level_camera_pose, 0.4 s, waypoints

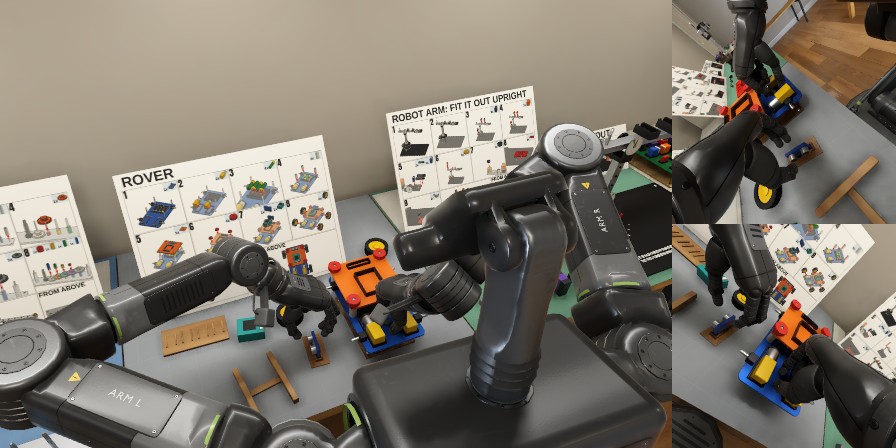R 102 693 541, 0 100 0, -44 0 90, 0, tips 15 36 124, 16 58 125, 6 44 74, -9 40 67, -21 39 60. L -44 705 535, 0 100 0, -96 0 -29, 34, tips 15 -23 124, 24 -71 125, 6 -71 125, -10 -40 67, -21 -39 60. Base. Camera 758, 0 64 77, 100 0 0
R526673385500600500456500590000t500500500i500500500m500500500r500500500l500500500 L489676384500600500404500471034t500500500i500500500m500500500r500500500l500500500 B500500500

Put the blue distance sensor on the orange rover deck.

R526675385500600500456500590000t502499501 L489676384500600500404500471033r500500499
